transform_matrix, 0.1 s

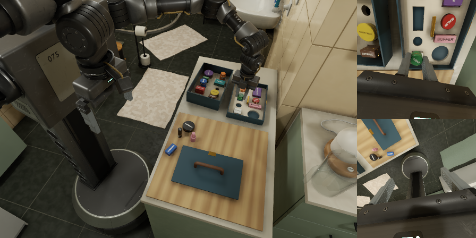R 371 -109 459, 0 0 -100, 0 -100 0, 110. L 555 490 102, 0 0 -100, 100 0 0, 27. Camera 692 -347 868, -32 56 -77, 86 51 0
right matrix: 1.000 0.003 -0.001 0.371 0.003 -1.000 -0.001 -0.109 -0.001 0.001 -1.000 0.459; gripper: 0.110
left matrix: 0.001 1.000 0.002 0.555 1.000 -0.001 0.000 0.490 0.000 0.002 -1.000 0.102; gripper: 0.027

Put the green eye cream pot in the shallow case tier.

right matrix: 1.000 0.003 0.000 0.371 0.003 -1.000 -0.001 -0.109 0.000 0.001 -1.000 0.460
left matrix: -0.015 1.000 0.008 0.553 1.000 0.015 0.006 0.508 0.006 0.008 -1.000 0.088; gripper: 0.000
